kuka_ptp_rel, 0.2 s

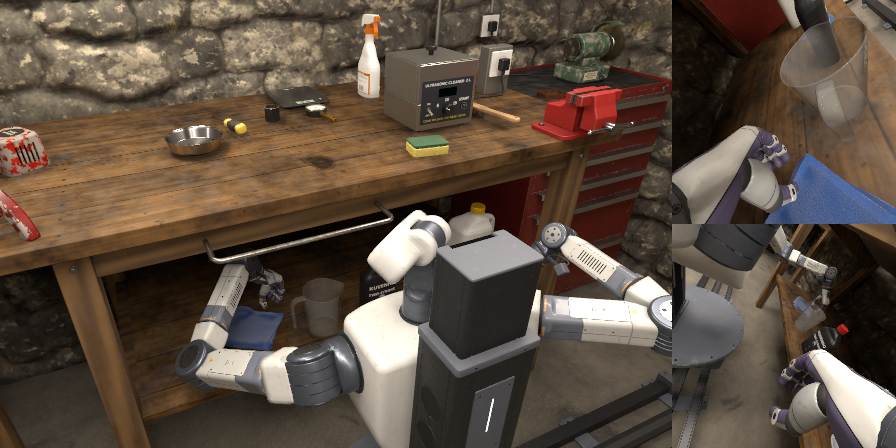R joints 81 137 -71 136 135 -76 -63, 198 -394 621, 0 -2 -100, 50 87 -1, 30, tips 15 24 125, 21 70 126, 4 69 125, -13 70 121, -28 72 109. L joints 60 35 -49 87 74 -78 -26, 613 157 504, 2 11 -99, -44 89 9, 29, tips 15 -25 124, 21 -69 126, 4 -69 125, -13 -70 122, -27 -72 109. Torso joints 244. Base. Camera -574 456 1477, 79 -35 -50, -41 -91 -2

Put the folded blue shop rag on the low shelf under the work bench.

R: GRIP(30.1)
L: PTP_REL {A1 0.05, A2 -0.94, A3 -0.45, A4 -0.57, A5 2.75, A6 -1.23, A7 -7.47}
L: GRIP(29.3)
